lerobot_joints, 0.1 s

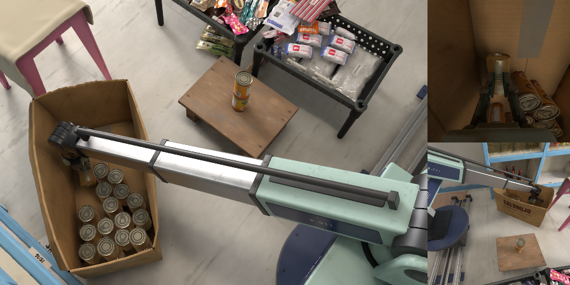R joints -15 61 257 257 0 -62 49, 877 215 73, 0 0 -100, -57 -82 0, 16. Torso joints 275. Base. Camera 236 375 1484, 24 -33 -92, -77 -63 3
{"j1.pos": -14.5, "j2.pos": 61.5, "j3.pos": 256.6, "j4.pos": 256.6, "j5.pos": 0.2, "j6.pos": -61.6, "j7.pos": 49.0, "grip.pos": 16, "t1.pos": 274.7, "forward.pos": 0.0, "left.pos": 0.0, "turn_left.pos": 0.0}

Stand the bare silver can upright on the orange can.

{"j1.pos": -13.9, "j2.pos": 61.5, "j3.pos": 260.9, "j4.pos": 260.9, "j5.pos": 0.1, "j6.pos": -61.7, "j7.pos": 48.4, "grip.pos": 16, "t1.pos": 274.4, "forward.pos": 0.0, "left.pos": 0.0, "turn_left.pos": 0.0}
